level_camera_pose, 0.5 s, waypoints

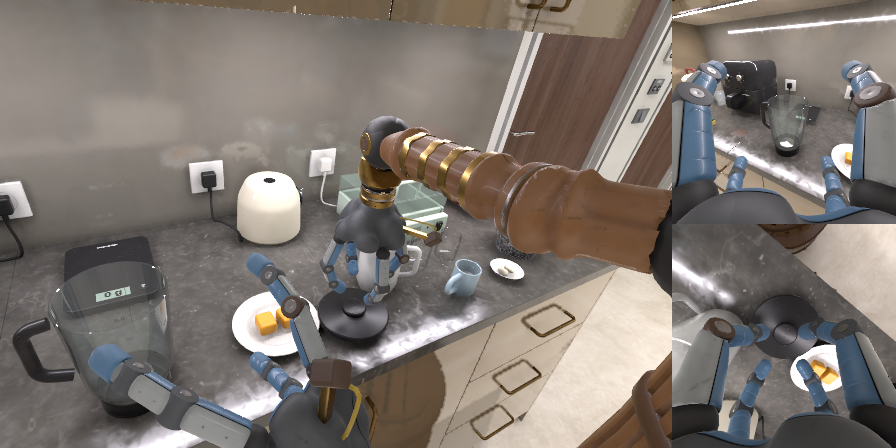R 99 480 571, 0 100 0, -95 0 -31, 64, tips 0 -42 179, 42 0 179, 0 42 179, -42 0 179. L -98 333 252, -82 0 57, 40 -71 58, 195, tips 0 110 179, 110 0 179, 0 -110 179, -110 0 179. Camera 583, 5 53 85, 99 -10 0
R525620393500600500405500469064t500500500i500500500m500500500r500500500 L476583313418500557540429558195t500500500i500500500m500500500r500500500

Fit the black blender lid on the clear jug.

R525634392500600500405499469064
